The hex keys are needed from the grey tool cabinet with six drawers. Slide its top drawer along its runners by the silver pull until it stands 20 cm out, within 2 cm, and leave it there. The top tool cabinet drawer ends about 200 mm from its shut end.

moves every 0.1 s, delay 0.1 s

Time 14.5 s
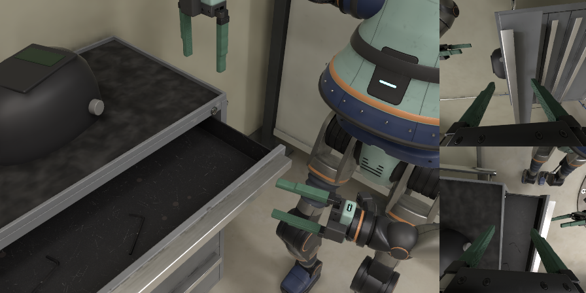C541 R495601428499600500572501431080e488573491 L533653382409500541499600499080e644615336

L520501491
L518501492
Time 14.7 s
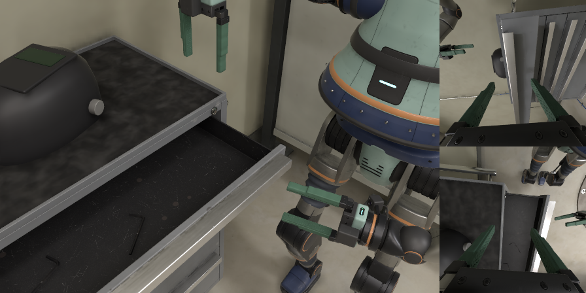C541 R495601428499600500572501431080e488573491 L537654380409500541499600499080e648613335

L513500495
L509500496
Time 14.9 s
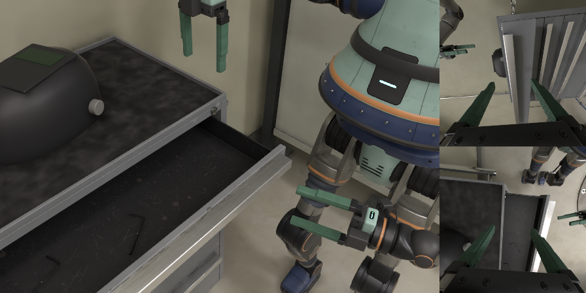C541 R495601428499600500572501431080e488573491 L540654379409500541499600499080e649613335

L504501498
hold
